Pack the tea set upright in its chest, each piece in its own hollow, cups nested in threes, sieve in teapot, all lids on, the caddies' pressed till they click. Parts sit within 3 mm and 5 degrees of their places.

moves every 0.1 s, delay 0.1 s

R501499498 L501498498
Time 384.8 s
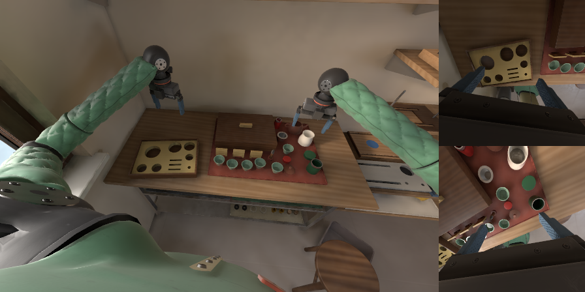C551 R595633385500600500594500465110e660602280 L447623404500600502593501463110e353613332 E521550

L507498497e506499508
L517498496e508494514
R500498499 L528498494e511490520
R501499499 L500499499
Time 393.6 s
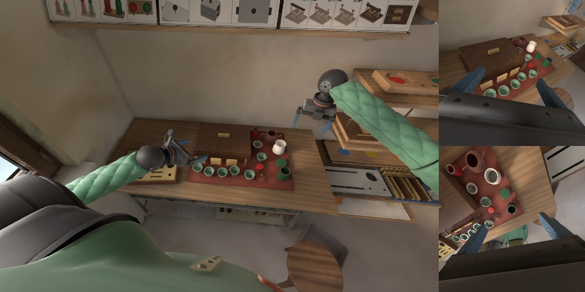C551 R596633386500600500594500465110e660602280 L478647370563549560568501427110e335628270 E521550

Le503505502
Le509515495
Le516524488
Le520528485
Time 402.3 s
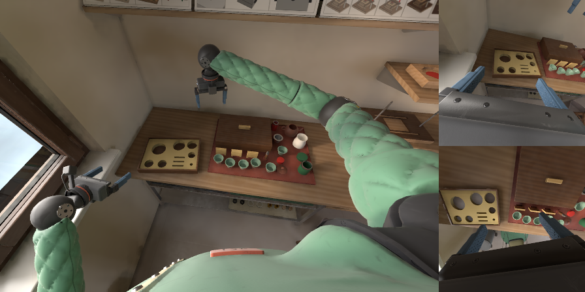C553 R491633414500600500597500524110e604602363 L403645334519549585598501478110e418676178 E487552

R503508492500493500495
R503512490500490500500
R504515487500486500491
R504519486500484500500
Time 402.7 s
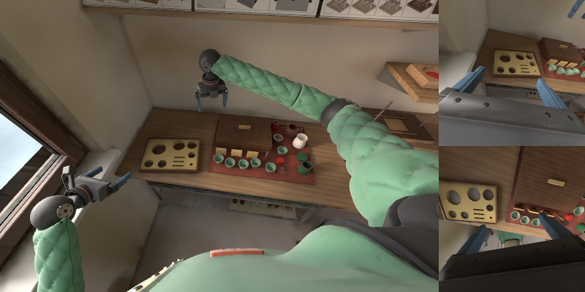C553 R492636412500600500594500533105e606603362 L403645334519549585598501478110e418676178 E487552

R504520485500484500496
R504520484500483500500
R505520483500483500496
R505520484500483500500
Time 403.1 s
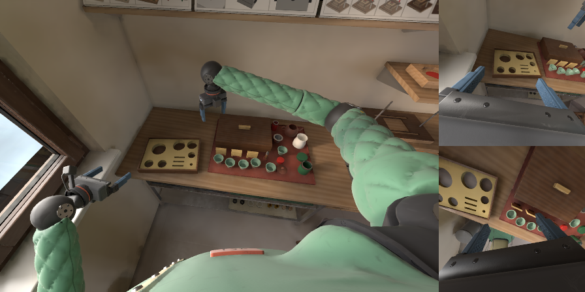C553 R494646405500600500582500557093e610605358 L403645334519549585598501478110e418676178 E487552

R504521483500483500497
R503520484500483500500
R503520484500483500496
R504520484500483500500
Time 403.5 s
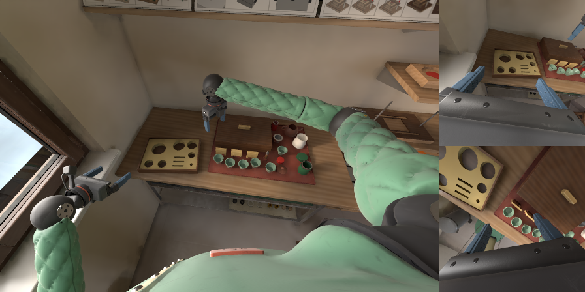C553 R496655399500600500566500575086e614608356 L403645334519549585598501478110e418676178 E487552

R505522484500483500496
R505522486500483500500e506502496
R504522487500483500497
R504522488500483500500
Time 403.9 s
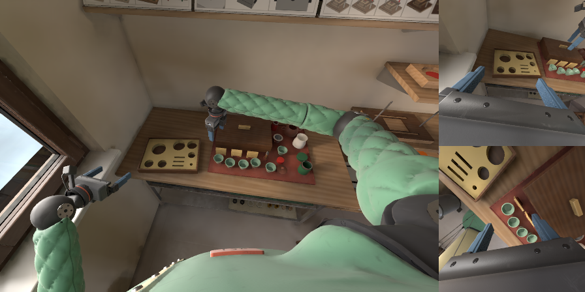C553 R498663394500600500548500588082e616609354 L403645334519549585598501478110e418676178 E487552

R504523489500483500496
R503524490500483500500
R502525490500483500496
R501525491500483500500
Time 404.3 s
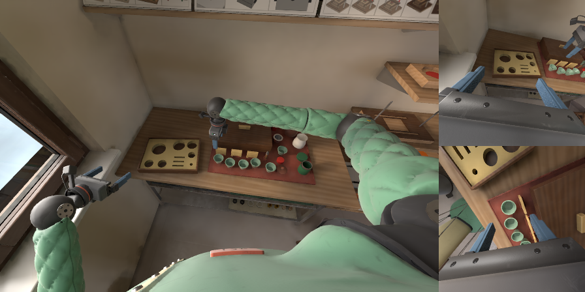C553 R499675390500600500522500598071e618611352 L403645334519549585598501478110e418676179 E487552

R501524493500484501500
R501523495500488501500
R502521496500493500496
R500517497
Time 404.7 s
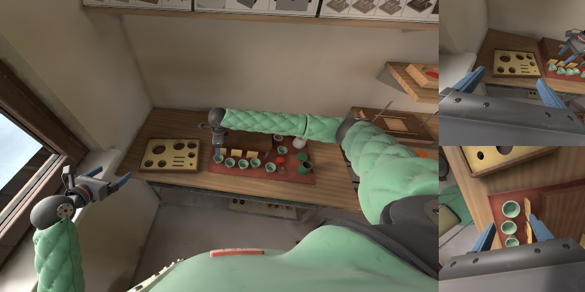C553 R500684388499600500504501600071e618612350 L403645334519549585598501478110e418676179 E487552

R500513498501499500500
R500509499
R501504500
R500501500
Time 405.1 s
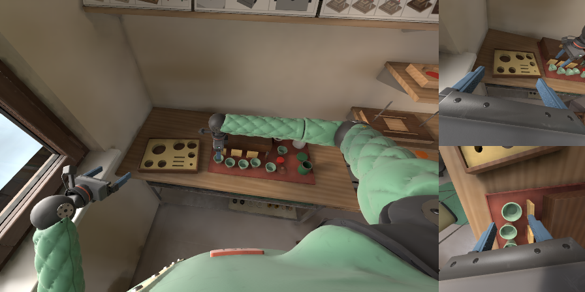C553 R500690387500600500501500600067e618615349 L403645334519549585598501478110e418676179 E487552

R500499499500500500503
hold
hold
hold
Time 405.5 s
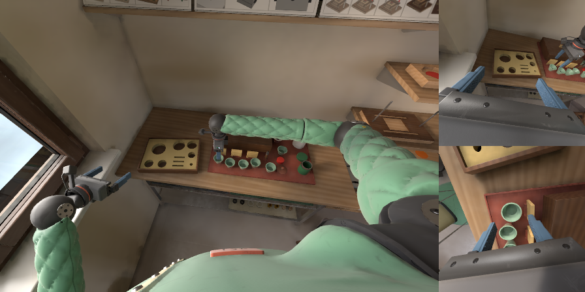C553 R500691387500600500501500600068e618615349 L403645334519549585598501478110e418676179 E487552

R500499499500500500496
hold
hold
hold
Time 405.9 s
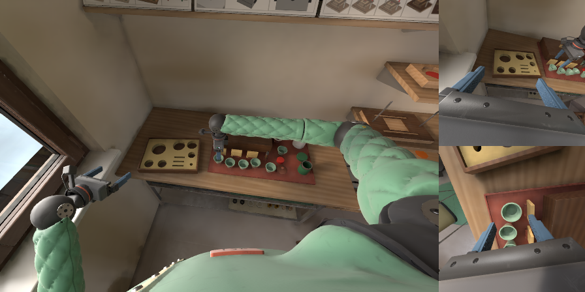C553 R500691387500600500501500600066e618615349 L403645334519549585598501478110e418676179 E487552

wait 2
R499498499
R499497498
R499497498
hold
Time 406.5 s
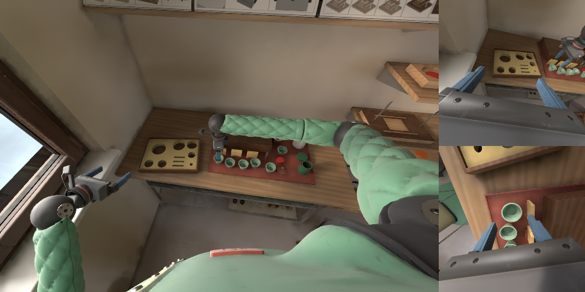C553 R500691387500600500501500600066e618615349 L403645334519549585598501478110e418676179 E487552

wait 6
R499500499
R499503499
R499508499
R499512500e494503501
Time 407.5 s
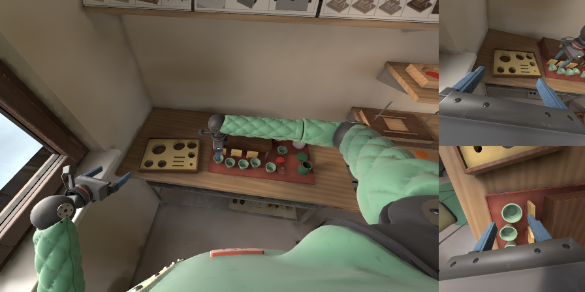C553 R500692387500600500501500600066e617615349 L403645334519549585598501478110e418676179 E487552

R499515499
R500516499
R500517499
R500517499
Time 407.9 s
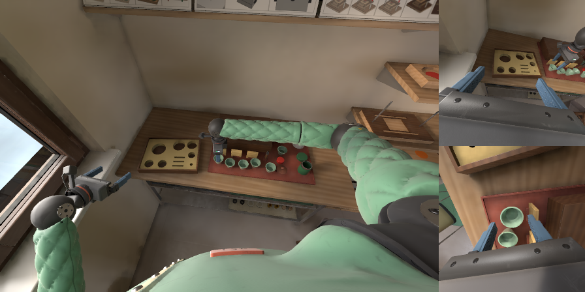C553 R499699387500600500501500600066e616617349 L403646334519549585598501478110e418676178 E487552

R500516499
R500514499
R499509499
R499505499
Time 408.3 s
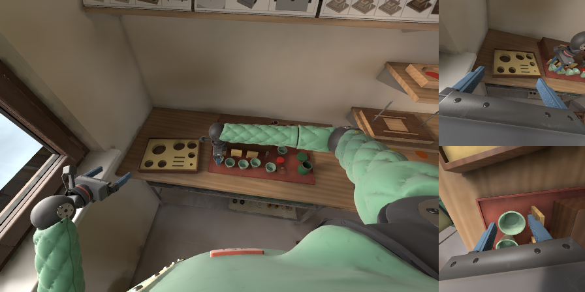C553 R499705388500600500501500600066e615620347 L403645334519549585598501478110e418676179 E487552

R499505499
R500505499499500500500
R500504498
R500504498
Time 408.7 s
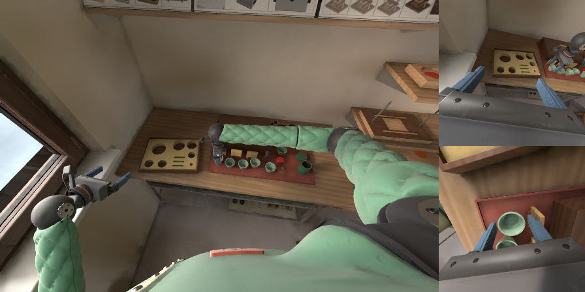C553 R499705389500600502501498600066e614621348 L403646335519549585598501478110e418676179 E487552

R500504498498500500496
hold
hold
R500504497497499500496
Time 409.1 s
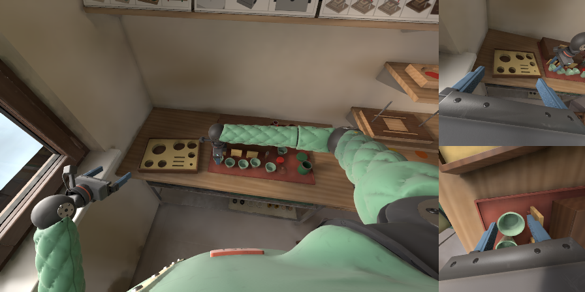C553 R499705388500600502502498600062e614621348 L403646335519549585598501478110e418676179 E487552

hold
R500504497498499500496
hold
R500504498498500500496
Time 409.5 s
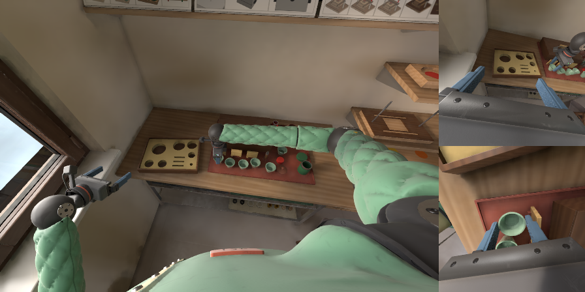C553 R499705388500600502501498600056e614621348 L403646335519549585598501478110e418676179 E487552

hold
hold
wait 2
R500501497
R500496497
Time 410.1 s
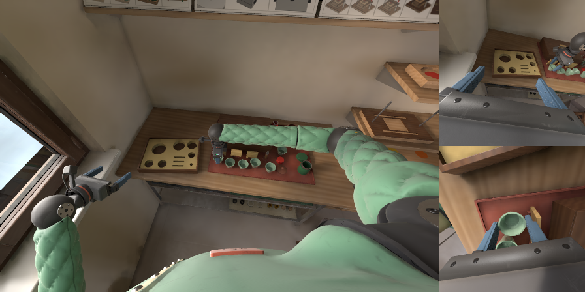C553 R499705388500600502502498600055e614621348 L403646335519549585598501478110e418676179 E487552

R500488498
R500479499
R497469499
R492465498e496488510
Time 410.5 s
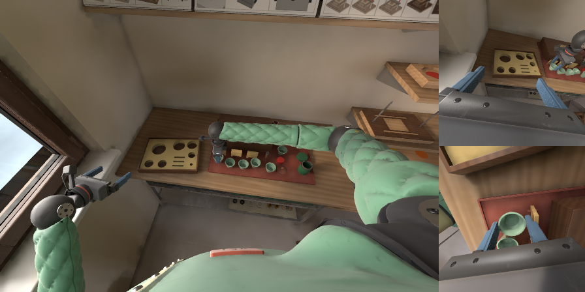C553 R499702387500600500501500600055e615619348 L403645334519549585598501478110e418676178 E487552

R479466498
R466474497
R456484496
R453493496
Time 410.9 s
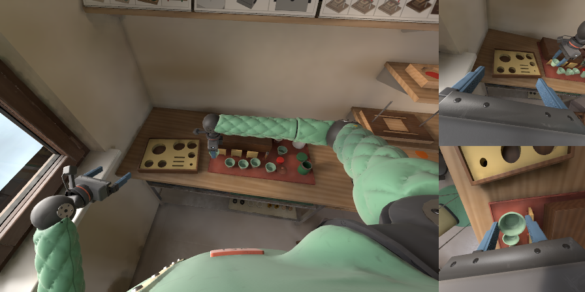C553 R489688387500600500501500600055e606617354 L403645334519549585598501478110e417676179 E487552

R454498495
R453497495
R454496495e456505511
R453496495
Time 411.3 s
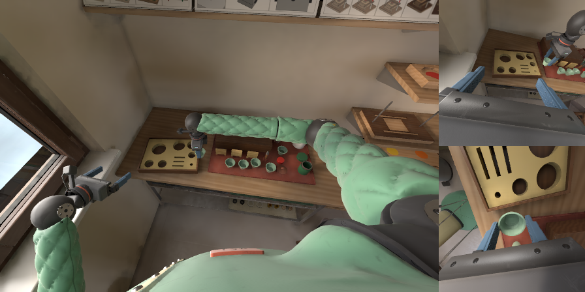C553 R470688385500600499501501600055e590620358 L403646334519549585598501478110e418676178 E487552

R453497495
R453498496
R453498496
R454499495
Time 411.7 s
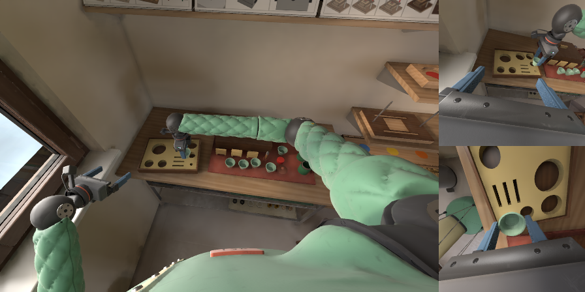C553 R451687384500600499501501600055e571622361 L403645334519549585598501478110e418676178 E487552

R454499495e453500502
R454498496
R455497498
R454499497
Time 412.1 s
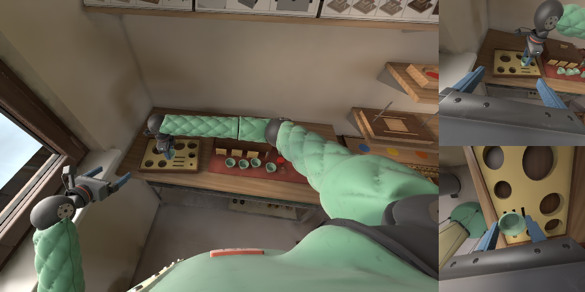C553 R432687383500600499501501600055e552622361 L403646334519549585598501478110e419676178 E487552

R455499497
R455499496
R459501496
R464505496
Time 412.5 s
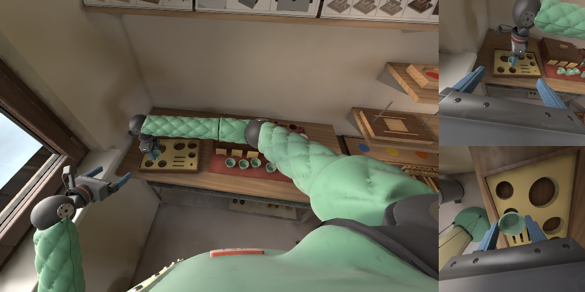C553 R415688382500600499501501600055e538622359 L403646334519549585598501478110e419676178 E487552

R477512497e470499493
R487516498
R495514499
R499509499
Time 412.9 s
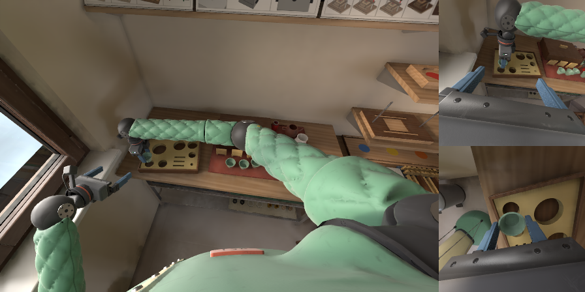C553 R404693382500600500501500600055e526623356 L404645334519549585598501478110e420676179 E487552

R501503499
hold
hold
hold
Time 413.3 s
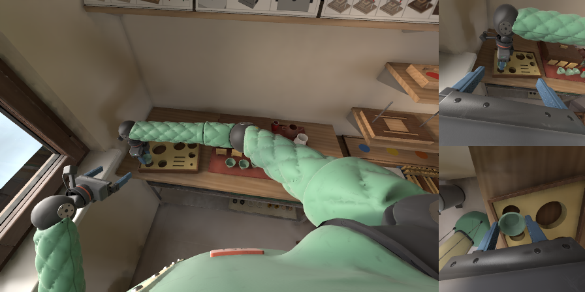C553 R404695381500600500501500600055e526623356 L404645334519549585598501478110e419676178 E487552

hold
hold
R502498499
R503498499
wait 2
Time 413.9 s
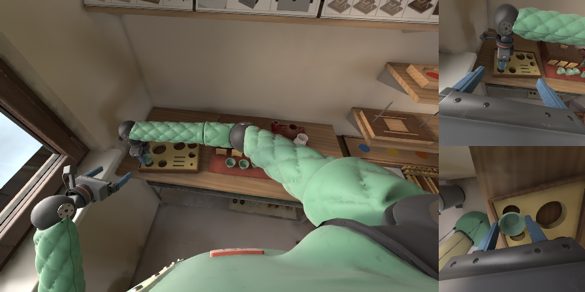C553 R404695381500600500501500600055e526623356 L404645334519549585598501478110e419676178 E487552

hold
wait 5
R501499499
R500500499
R499502499
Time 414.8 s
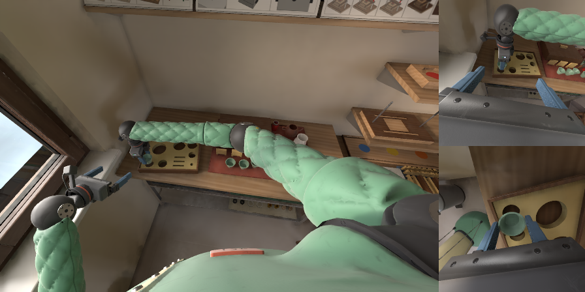C553 R404695381500600500501500600055e526623356 L404645334519549585598501478110e419676178 E487552

R499504499
R500504499
R500504499
R500504499
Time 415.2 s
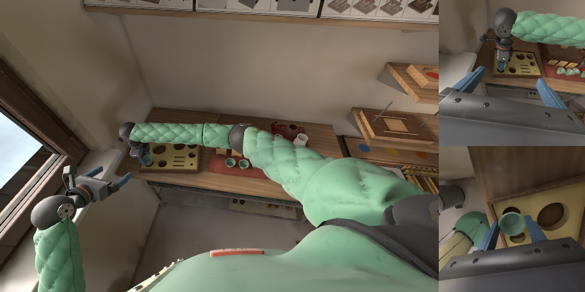C553 R403697381500600500501500600055e525624355 L404646334519549585598501478110e419676178 E487552

R501504499
R502504499
R502504499
R501504500
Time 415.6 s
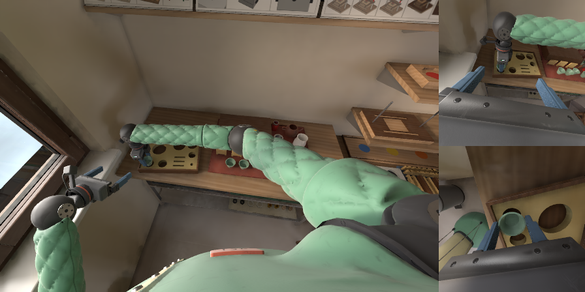C553 R403700381500600500501500600055e525625354 L404645334519549585598501478110e419676178 E487552

R501503500
R501504499
R501504499
R501503500
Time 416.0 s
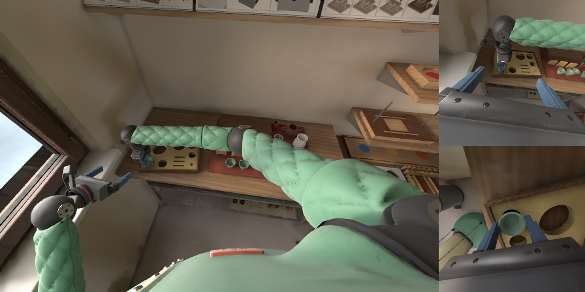C553 R403702381500600500501500600055e524626354 L404645334519549585598501478110e419676178 E487552

R501501500
R501500499
R501500499
R501500499
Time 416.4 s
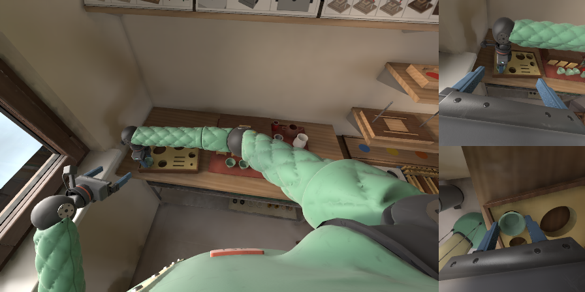C553 R403704381500600500501500600055e524626353 L404645334519549585598501478110e419676178 E487552

hold
R502499499
R502500499
hold
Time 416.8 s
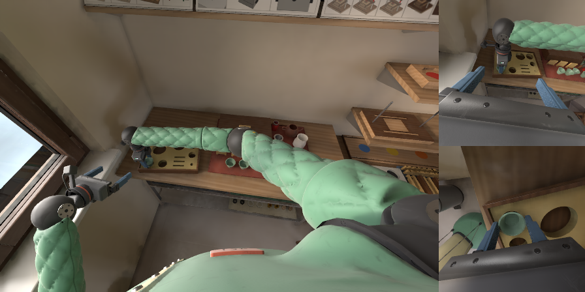C553 R403704381500600500501500600055e524626353 L404645334519549585598501478110e419676179 E487552

R501500499
hold
hold
hold
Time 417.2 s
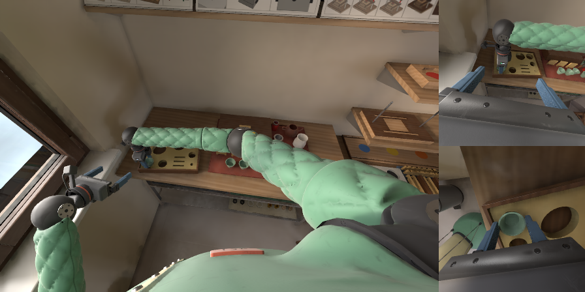C553 R403705381500600500501500600055e524627353 L404645334519549585598501478110e419676179 E487552

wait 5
R501498499500500500514
R501498499500500500506
hold
R501500499500500500496
hold
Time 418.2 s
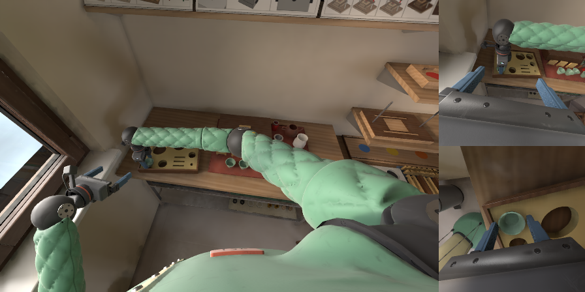C553 R403705381500600499501501600061e523627353 L404645334519549585598501478110e419676179 E487552

hold
hold
R501498499500500501496
hold
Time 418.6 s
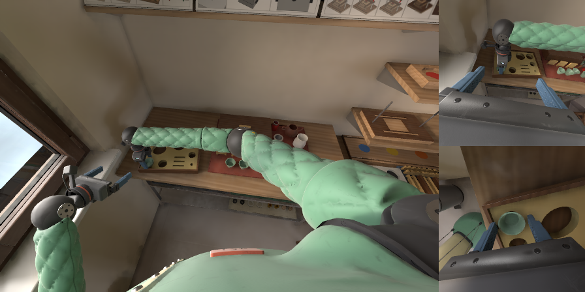C553 R403705381500600499501501600061e524627353 L404646334519549585598501478110e419676179 E487552

hold
hold
R502495499
R502491499
R502483500
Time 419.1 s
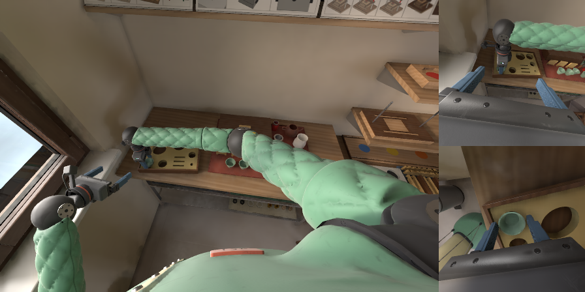C553 R403704381499600499501501600061e524627353 L404645334519549585598501478110e419676179 E487552

R502476500
R503468500
R506463501e504485512
R519463503
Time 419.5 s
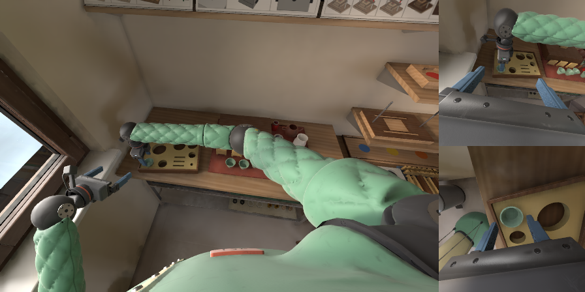C553 R404694381499600499501501600061e527623357 L404645334519549585598501478110e419676178 E487552

R534469506500501499496
R544483507
R549492508500502500500
R552498508500502500496
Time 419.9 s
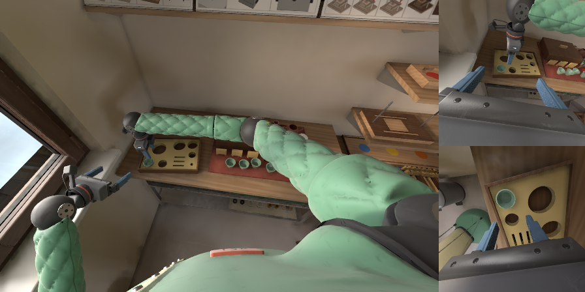C553 R417684384500600500502500600057e544621361 L404645334519549585598501478110e419676179 E487552

R550498508
R551499508500501500496e544498503
R551500508500502500500
R551500508499502500496
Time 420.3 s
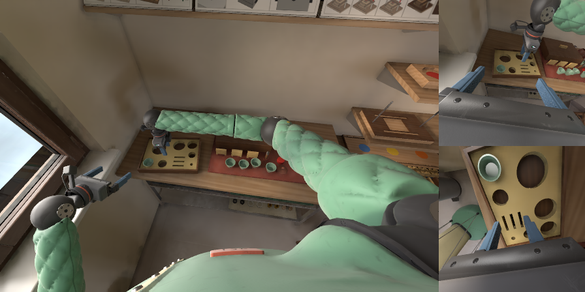C553 R438684387499600500505500600049e563621362 L403646334519549585598501478110e419676178 E487552

R550499509499502500500
R552498509500502500496
R550498508500502500500
R551498507500502500496e542493496
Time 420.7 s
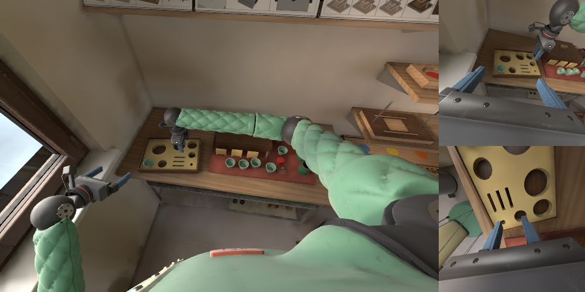C553 R458684391499600500508500600041e582620360 L403646334519549585598501478110e418676178 E487552

R550498507
R551498508500501500496
R550498509500502500500
R550499509500502500496
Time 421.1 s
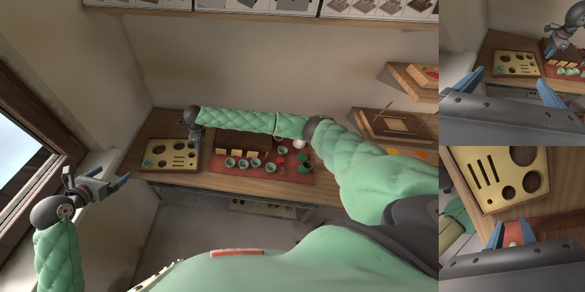C553 R478683394499600500510500600033e600616357 L403645334519549585598501478110e418676178 E487552

R549500508499502500500
R548503508499501499496
R542507506e529492490
R529512504500500500500
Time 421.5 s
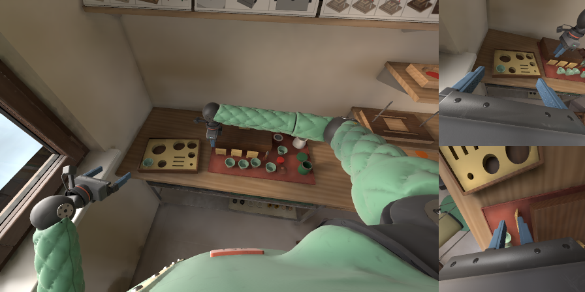C553 R497685398499600499512501599025e615613352 L403645334519549585598501478110e418676178 E487552

R516515503
R506514501
R502509500
R500504499501500500503
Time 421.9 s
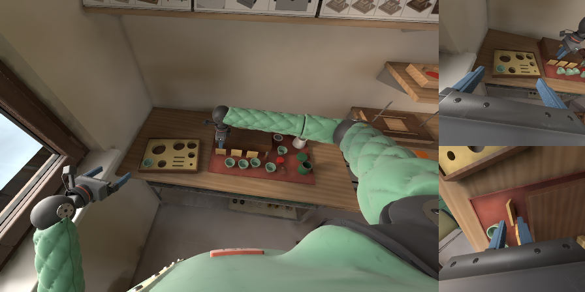C553 R503690399499600499512501599025e617614350 L403645334519549585598501478110e417676179 E487552

hold
hold
R500498499500500500496
hold
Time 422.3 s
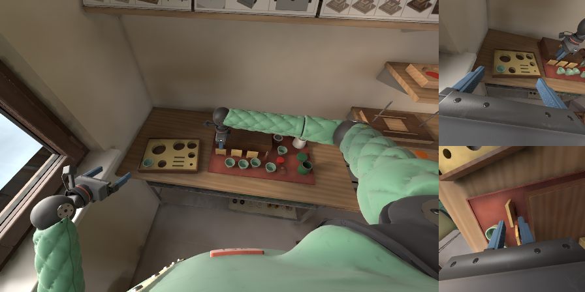C553 R504692399499600500512500599028e618614350 L403645334519549585598501478110e418676178 E487552

hold
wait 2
R499498499
R498498499500500500503
hold
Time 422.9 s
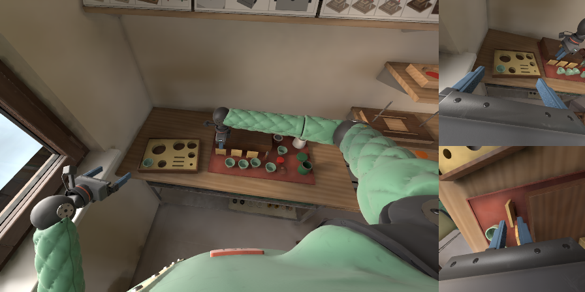C553 R504691399499600500512500599024e617615350 L403645334519549585598501478110e418676178 E487552

hold
hold
R500499499500500500496
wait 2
R500498499500500499506
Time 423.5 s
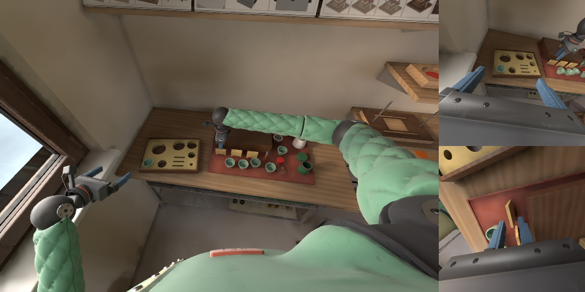C553 R503692399499600500512501599027e617615350 L403645334519549585598501478110e418676178 E487552

hold
hold
R499499499
hold
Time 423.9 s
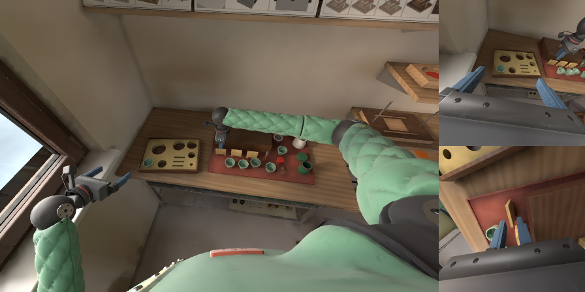C553 R503692399500600499512501599023e617615350 L403645334519549585598501478110e418676178 E487552

hold
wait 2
R500501499500501501507
R499505499
R499512500
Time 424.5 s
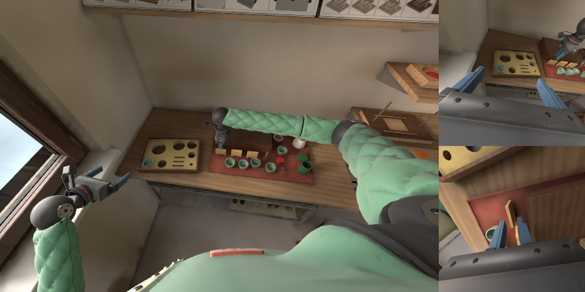C553 R503693399499600499513501599030e617615350 L403645334519549585598501478110e418676178 E487552

R498516500501500500500
R499519500
R500518499
R500514498
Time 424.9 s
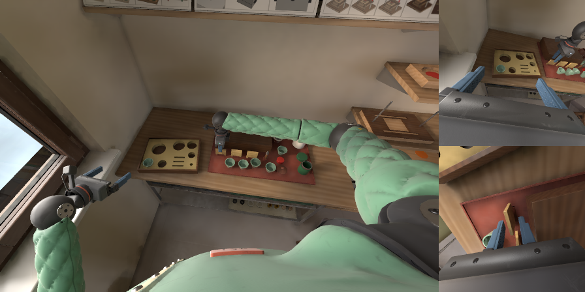C553 R503701400499600500513500599030e615618348 L403645334519549585598501478110e418676178 E487552

R500509499
hold
R500500499
hold
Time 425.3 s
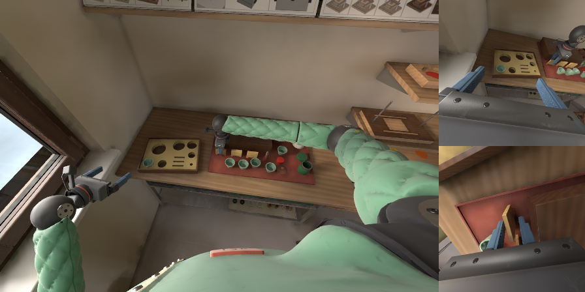C553 R503703400499600500513500599030e614620348 L403645334519549585598501478110e418676178 E487552

hold
R500499499500500500494
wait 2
R500498499500500500494
hold
